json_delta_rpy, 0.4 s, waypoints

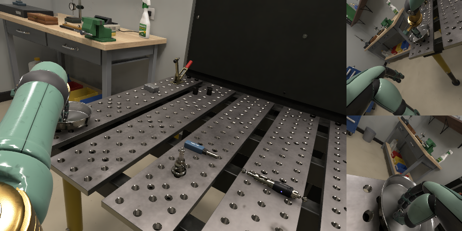R 616 -129 27, 8 -1 -100, 99 -7 8, 16, tips 13 26 104, 20 55 106, 6 54 105. L 323 64 124, 0 0 -100, -100 0 0, 81, tips 13 10 103, 18 -89 104, 3 -89 105. Camera -74 -289 395, 87 -23 -44, -20 -97 13

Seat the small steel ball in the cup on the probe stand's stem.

{"right": {"position": {"x": 0.1, "y": -0.6, "z": -2.0}, "rotation": {"roll": -0.1, "pitch": 0.2, "yaw": 0.4}, "thumb": {"thumb_x": -0.9, "thumb_y": 0.0, "thumb_z": -0.1}, "index": {"index_x": 0.0, "index_y": -2.5, "index_z": -0.5}, "middle": {"middle_x": 0.0, "middle_y": -2.0, "middle_z": 0.0}}, "left": {"position": {"x": 0.1, "y": 0.1, "z": -0.1}, "rotation": {"roll": 0.1, "pitch": 0.0, "yaw": 0.0}}}
